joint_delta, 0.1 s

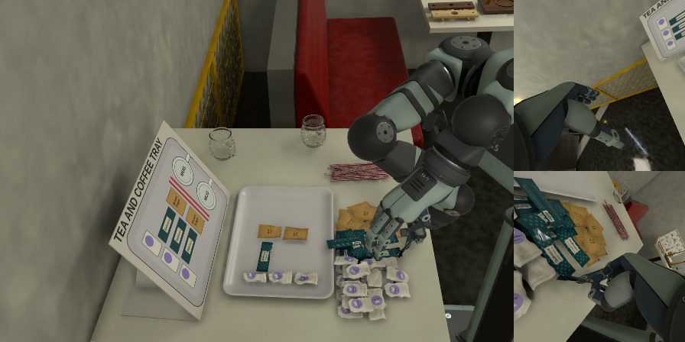R joints 89 -14 44 126 67 -1 149, 194 -131 40, 1 10 -99, -26 -96 -10, 0, tips 15 32 91, 16 42 92, 5 38 54, -8 36 48. L joints 163 21 48 114 52 -20 -3, 471 118 457, 0 0 -100, -100 0 0, 81, tips 13 10 103, 18 -89 104, 3 -89 105, -11 -90 102. Torso joints 840. Base. Camera 842 529 1065, -27 -70 -66, -91 42 -7

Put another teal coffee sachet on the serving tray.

R493474480525501568472501t500504498i501495496m500500500r500499501 B500500500
